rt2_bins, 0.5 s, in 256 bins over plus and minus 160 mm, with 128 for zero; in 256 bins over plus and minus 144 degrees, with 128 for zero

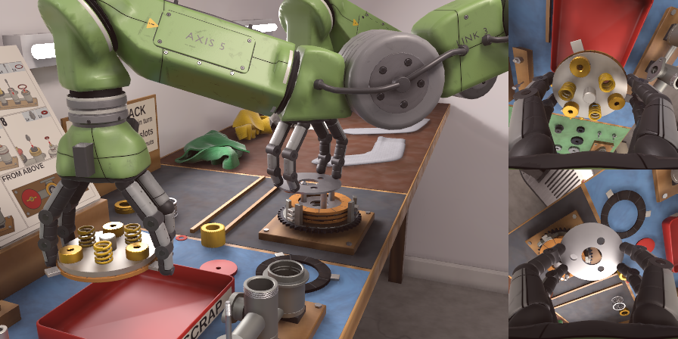R 380 31 132, 0 1 -100, 57 82 1, 79, tips 19 -48 147, 18 47 147, -18 47 147, -18 -51 146. L 546 356 131, 0 0 -100, -100 -10 0, 102, tips 18 55 148, 18 -63 148, -18 -64 147, -18 68 148. Base. Camera 247 833 391, 25 -92 -29, -96 -26 -1

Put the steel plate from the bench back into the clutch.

0 125 72 125 128 128 125 124 128 128 128 128 128 128 128 128 128 128 128 128 128 128 128 128 128 128 78 128 128 128 128 128 128 128 128 128 128 128 128 128 128 128
